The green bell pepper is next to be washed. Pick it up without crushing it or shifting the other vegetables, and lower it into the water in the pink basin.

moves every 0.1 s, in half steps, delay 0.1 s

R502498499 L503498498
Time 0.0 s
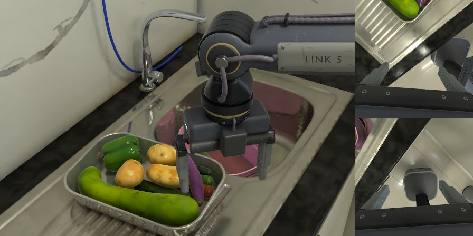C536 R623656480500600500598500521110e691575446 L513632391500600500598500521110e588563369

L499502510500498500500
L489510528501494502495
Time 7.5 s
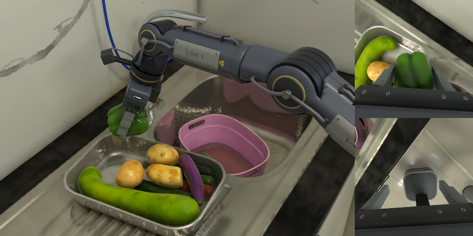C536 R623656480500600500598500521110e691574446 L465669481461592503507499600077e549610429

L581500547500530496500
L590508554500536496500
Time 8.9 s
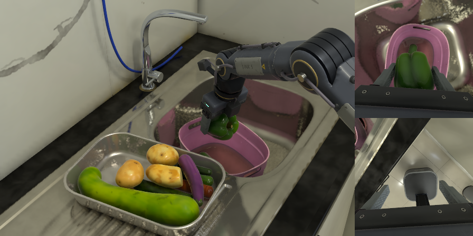C536 R623656480500600500598500521110e691574446 L522701517489596527583494555077e559607437

L540594520500530496500
L529590513501520497500
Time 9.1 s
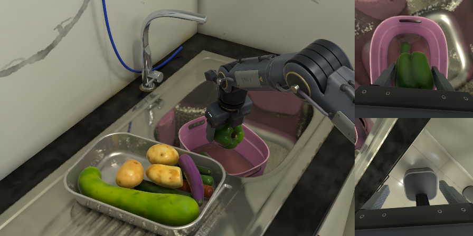C536 R623656480500600500598500521110e691574446 L526711519494596528589493545077e558613440

L518578508
L510556501
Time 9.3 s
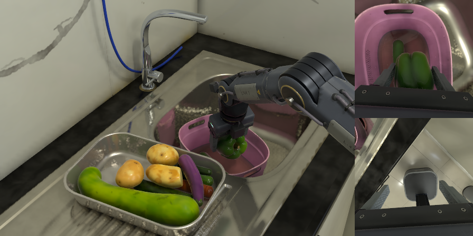C536 R623656480500600500598500521110e691574446 L529721521496596529592492539077e557621442

L506542499
L504532500
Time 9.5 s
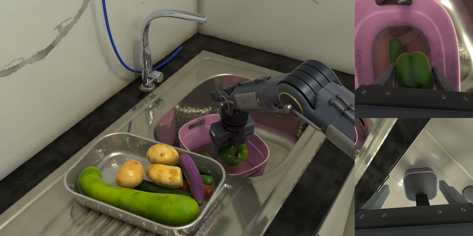C536 R623656480500600500598500521110e691574446 L530727521496596529592492539077e557626444

L504528500
L503514501
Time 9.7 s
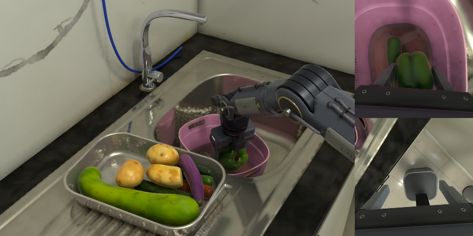C536 R623656480500600500598500521110e691574446 L530731521496596529592492539077e557628444

hold
hold
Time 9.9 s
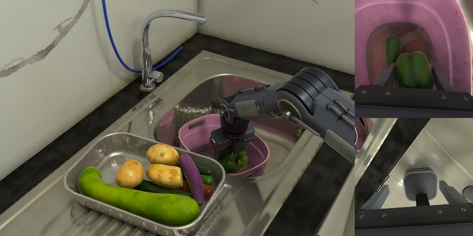C536 R623656480500600500598500521110e691574446 L530732521496596529591492540077e557630445

hold
L502498496500500500511
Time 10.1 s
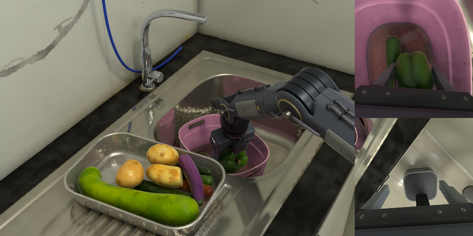C536 R623656480500600500598500521110e691574446 L530732521496596529592492539077e557630445

hold
hold
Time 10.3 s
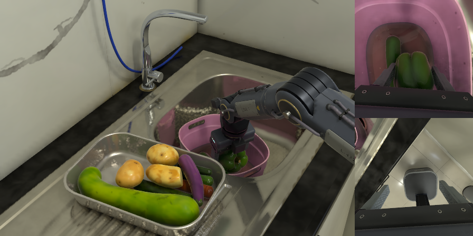C536 R623656480500600500598500521110e691574446 L530732521496596529592492539077e557630445

L502498499
L502496499
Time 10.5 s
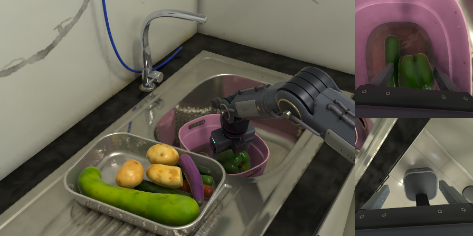C536 R623656480500600500598500521110e691574446 L530732521496596529592492539088e557630445

L503482493
L505464488e492470486
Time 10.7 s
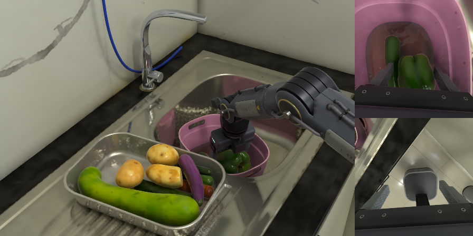C536 R623656480500600500598500521110e691574446 L530732521496596529591492539088e557630445

L503448486
L503440482
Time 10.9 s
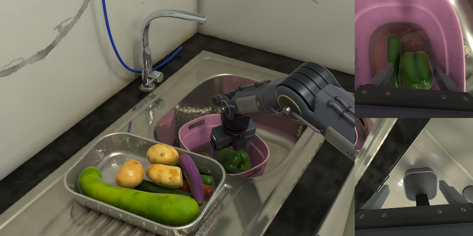C536 R623656480500600500598500521110e691574446 L530728520496596529592492539088e556627444

L504422479
L506408478500500500511
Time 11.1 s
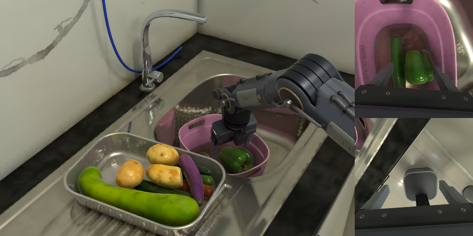C536 R623656480500600500598500521110e691574446 L530721518496596529592492539088e556621441

L506396478
L507398480498500501522
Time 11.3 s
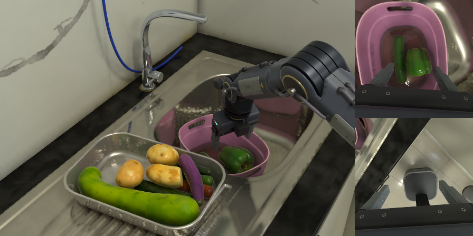C536 R623656480500600500598500521110e691574446 L531711516496595529592492539088e556613438

L503404482
L503416486
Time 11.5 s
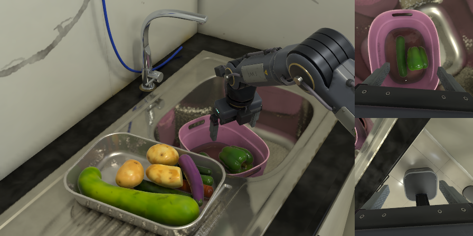C536 R623656480500600500598500521110e691574446 L531701514495596529592492540110e557605435

L503436489
L504454491
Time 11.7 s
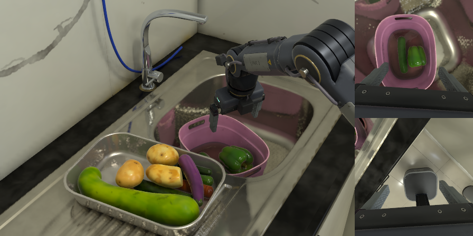C536 R623656480500600500598500521110e691574446 L531693513495596529592492540110e558600432

L504476495
L502490499
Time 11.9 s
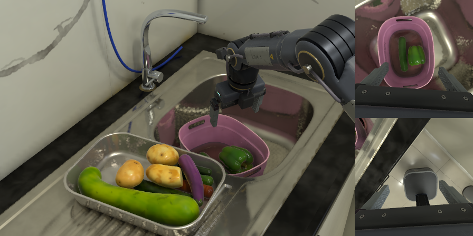C536 R623656480500600500598500521110e691574446 L531689512496596529592492540110e559597430

hold
hold
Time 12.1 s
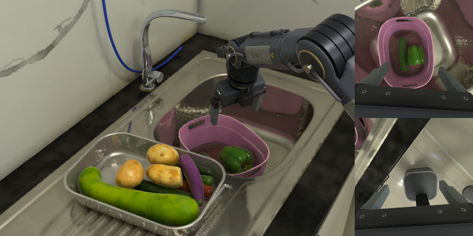C536 R623656480500600500598500521110e691574446 L531689512496596529592492540110e559597430

hold
hold
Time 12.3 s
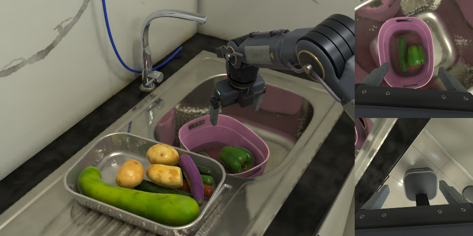C536 R623656480500600500598500521110e691574446 L531689512496596529592492540110e559597430

hold
hold
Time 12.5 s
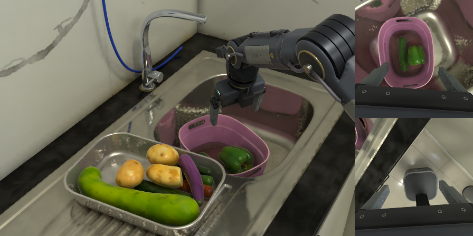C536 R623656480500600500598500521110e691574446 L531689512496596529592492540110e559597430

L503496498
hold
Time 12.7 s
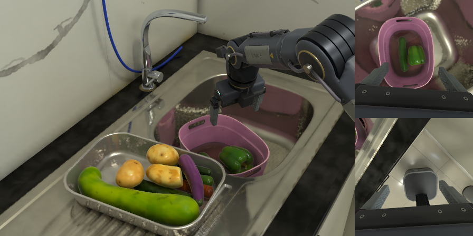C536 R623656480500600500598500521110e691574446 L531689512496596529592492540110e559597430

hold
hold
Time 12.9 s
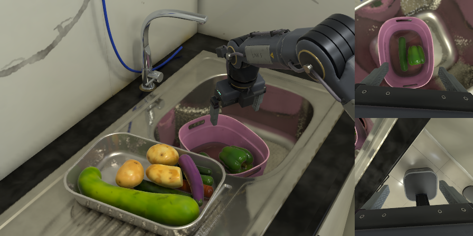C536 R623656480500600500598500521110e691574446 L531688512496596529592492540110e559597430

hold
hold
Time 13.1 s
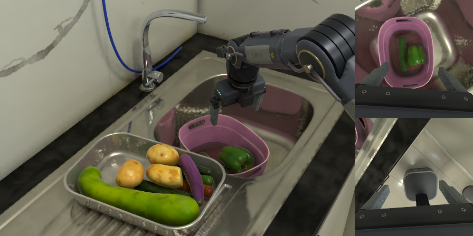C536 R623656480500600500598500521110e691574446 L531688512496596529592492540110e559597430

hold
hold
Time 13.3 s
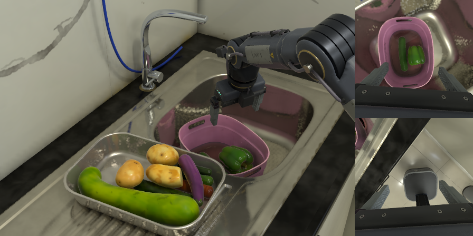C536 R623656480500600500598500521110e691574446 L531688512496596529592492540110e559597430

done
